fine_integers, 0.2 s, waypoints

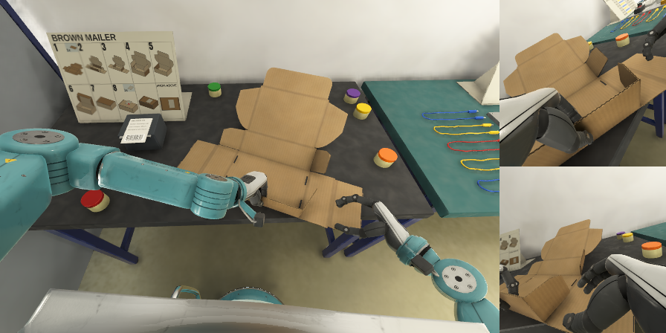R 352 -215 879, 23 83 -50, 97 -21 10, 47, tips 16 16 124, 22 78 125, 4 78 126. L 388 -12 859, -5 -25 -97, -94 33 -4, 0, tips 13 -41 124, 17 -52 124, 6 -53 125. Base. Head 4 54. Camera 136 5 1368, 58 4 -81, 7 -100 0
35178,-21485,87946,-17635,-15143,-11108,4692,1559,1608,12433,2163,7809,12529,400,7789,12567,38790,-1249,85894,16956,-24047,2709,0,1310,-4052,12392,1714,-5215,12439,553,-5269,12499,0,0,0,666,9452

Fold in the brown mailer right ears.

35190,-21482,87951,-17634,-15143,-11108,4707,1591,1575,12433,2160,7792,12456,380,7856,12497,38745,-1367,85997,16718,-23228,1101,3,1695,-7164,10787,1953,-3585,11632,474,-4083,11920,13,12,-2,666,9452
